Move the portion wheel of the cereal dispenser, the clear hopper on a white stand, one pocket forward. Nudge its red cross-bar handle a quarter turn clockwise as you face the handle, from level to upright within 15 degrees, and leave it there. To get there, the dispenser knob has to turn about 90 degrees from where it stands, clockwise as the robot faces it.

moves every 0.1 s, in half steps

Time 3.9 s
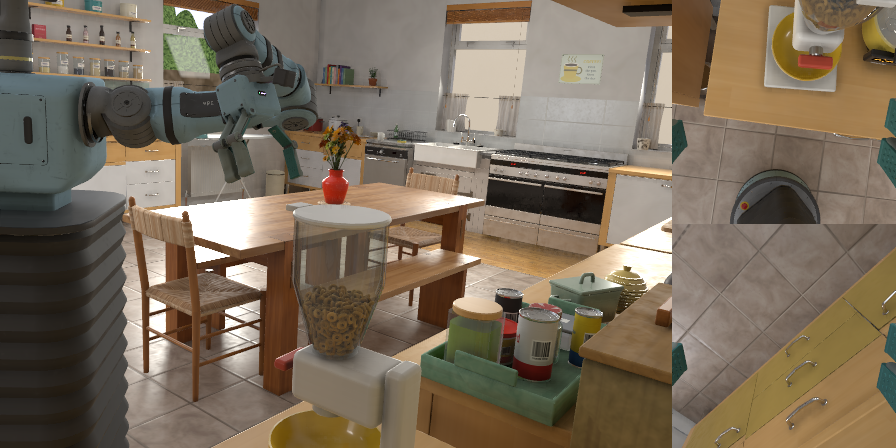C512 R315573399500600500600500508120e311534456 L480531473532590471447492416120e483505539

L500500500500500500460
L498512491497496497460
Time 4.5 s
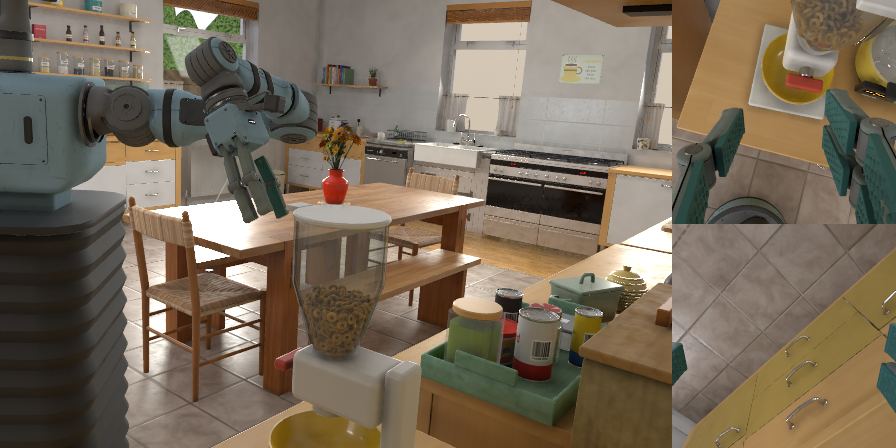C512 R315573399500600500600500508120e311534456 L480541466544583465459484410049e484510536

L493550465471480492500e501556482
L492546467470482496500e497590474
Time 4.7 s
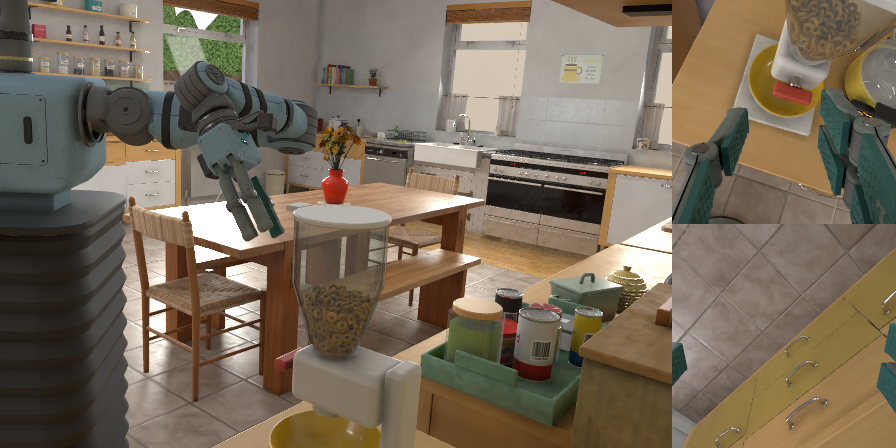C512 R315573399500600500600500508120e311534456 L480547462548578460465475410048e484516534

L494544469468482497500e491584481
L497546474468480497500e492572492
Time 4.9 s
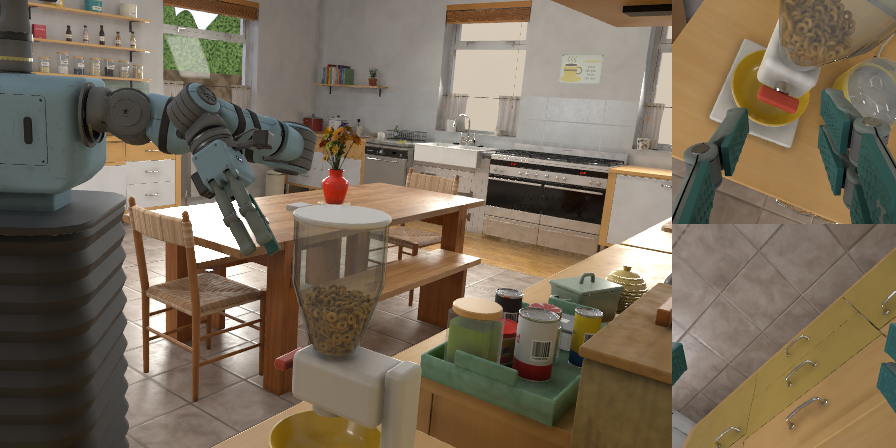C512 R315573399500600500600500508120e311534456 L479552459552572455471465411048e484525532

L497544479469482500500
L497538481467484501500
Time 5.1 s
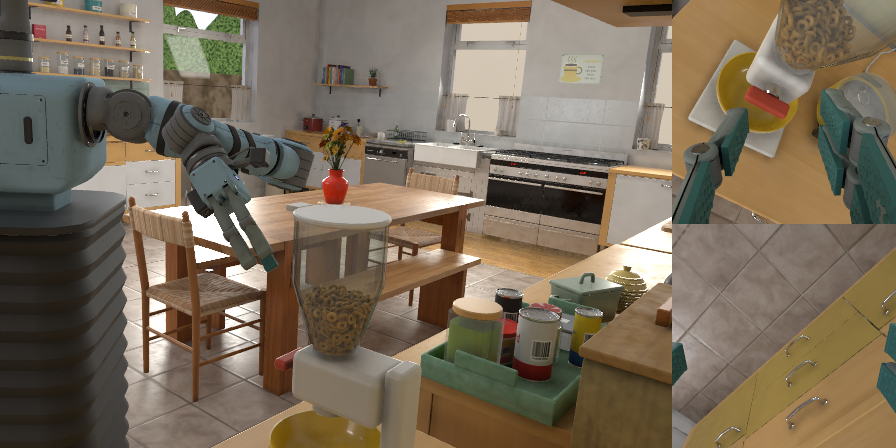C512 R315573399500600500600500508120e311534456 L479556456555567450477454414048e482532532

L496538484467484501500
L497538487467484501500
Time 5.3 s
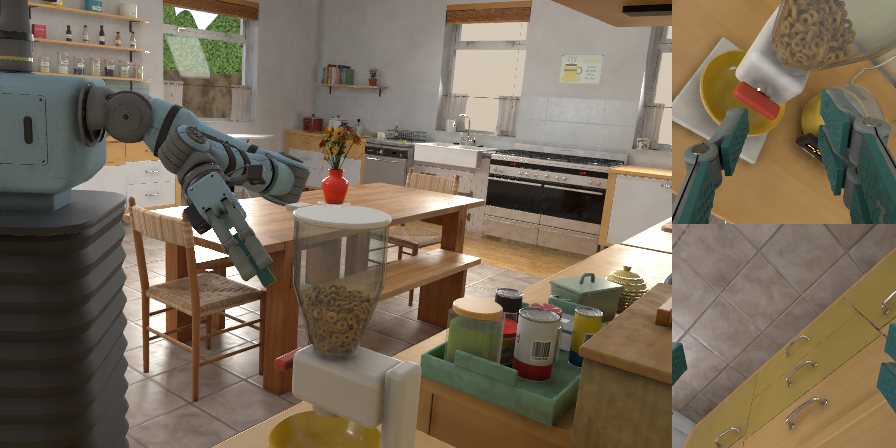C512 R315573399500600500600500508120e311534456 L479561455558560446483444419048e480539533

L499536489466486503500
L500534494468486504500
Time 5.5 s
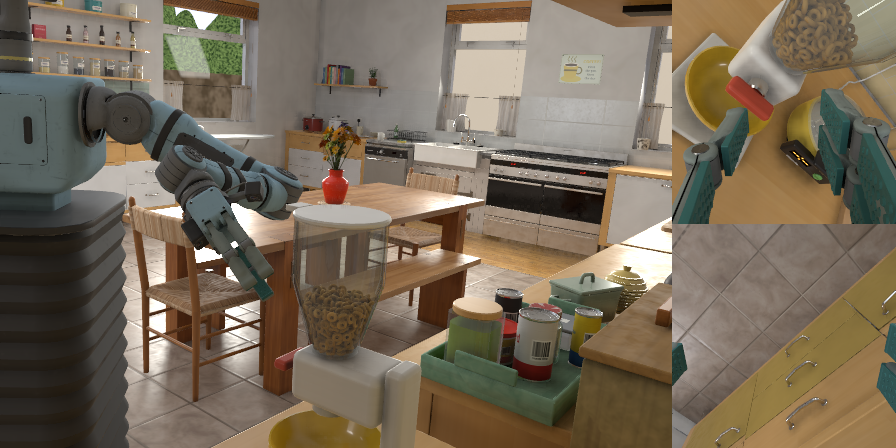C512 R315573399500600500600500508120e311534456 L479565454560554441488434426048e477547535

L501534496468486504500
L502532499466486503500
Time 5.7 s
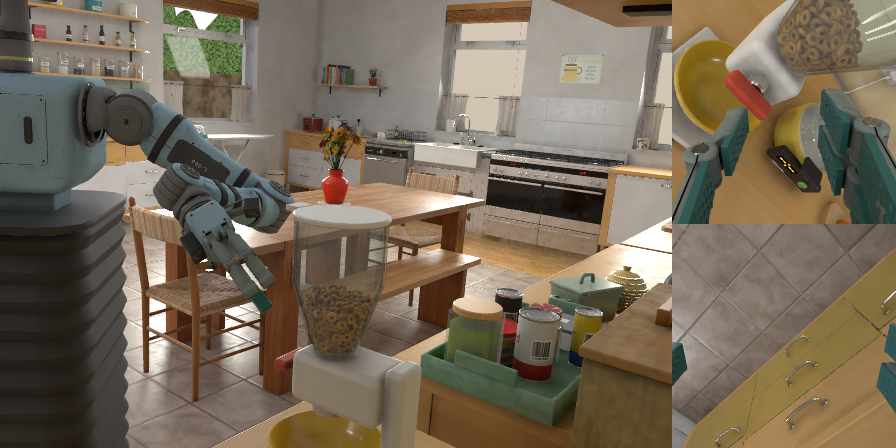C512 R315573399500600500600500508120e311534456 L479568453563548439493425434048e473554538

L502532501465486505500
L501530502466488503500
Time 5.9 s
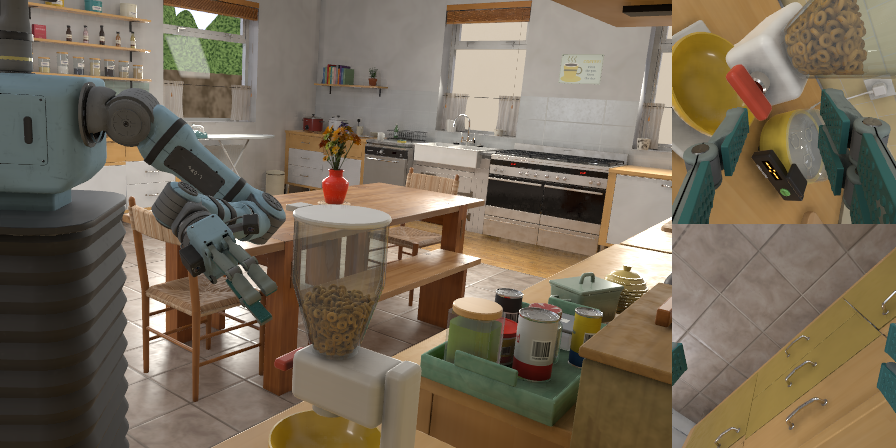C512 R315573399500600500600500508120e311534456 L480572453565541436498417444048e469560542

L501530504466486503500
L501530504466486503500
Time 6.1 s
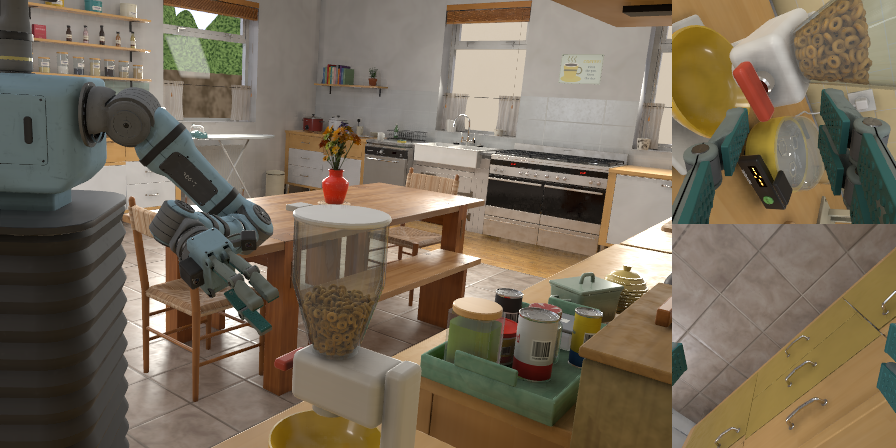C512 R315573399500600500600500508120e311534456 L480575454568534435502411455048e463566545

L503530505467486501500
L500532506467486499500
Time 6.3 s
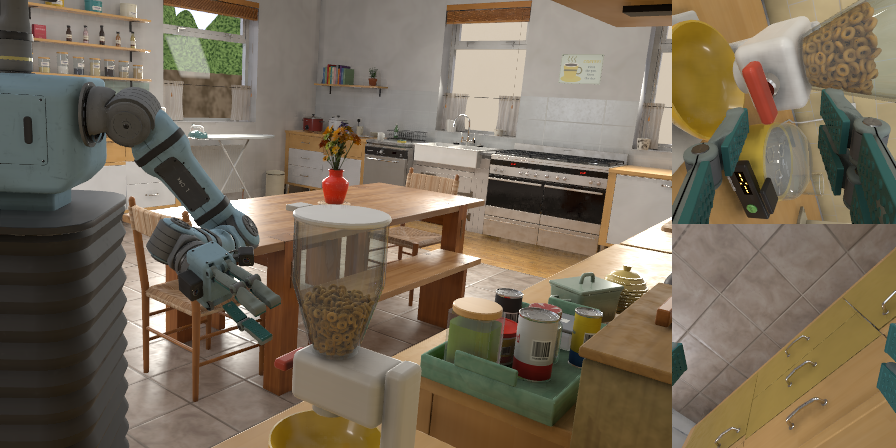C512 R315573399500600500600500508120e311534456 L480578454572526435504406467048e456572548

L498534508467486499500
L496532507472486497500
